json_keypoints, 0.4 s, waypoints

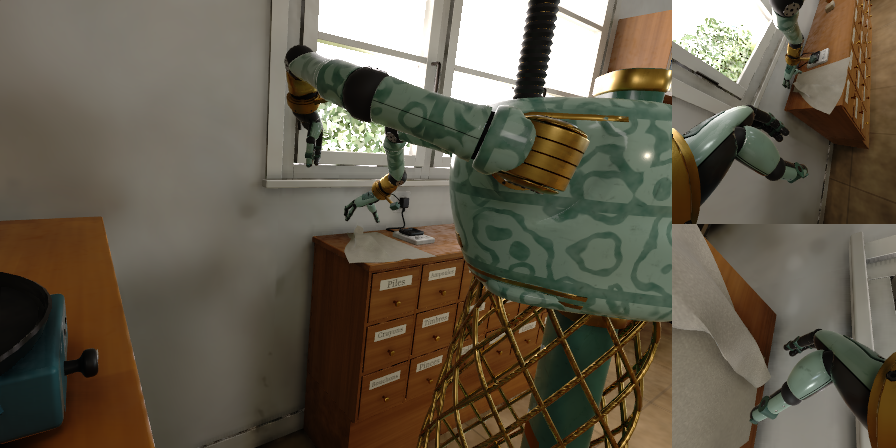R 371 -547 830, 5 -53 -85, 100 10 -1, 81, tips 13 -11 103, 18 89 104, 4 90 105. L 432 -104 1035, 0 1 -100, -9 100 1, 46, tips 13 -9 105, 17 -69 105, 3 -69 105. Camera 217 682 1088, 19 -96 -22, -98 -21 7
{"right": {"points": [365.3, -483.7, 931.6, 320.9, -552.4, 830.4, 421.0, -542.5, 829.8], "thumb": [13.2, -11.1, 103.0], "index": [18.2, 89.2, 104.2], "middle": [3.8, 89.7, 105.0]}, "left": {"points": [432.5, -104.6, 1155.2, 429.4, -70.7, 1035.5, 435.2, -136.9, 1035.0], "thumb": [12.8, -9.5, 105.0], "index": [17.4, -68.5, 105.3], "middle": [3.4, -68.5, 105.0]}}

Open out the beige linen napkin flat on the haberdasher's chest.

{"right": {"points": [367.1, -483.1, 929.4, 323.5, -552.8, 828.6, 423.5, -541.8, 827.9], "thumb": [13.2, -2.1, 104.0], "index": [18.2, 85.2, 105.2], "middle": [3.8, 84.7, 105.0]}, "left": {"points": [432.3, -104.6, 1155.2, 429.2, -70.8, 1035.4, 435.0, -136.8, 1035.0], "thumb": [13.0, -9.6, 105.0], "index": [17.4, -68.4, 105.3], "middle": [3.4, -69.4, 105.5]}}
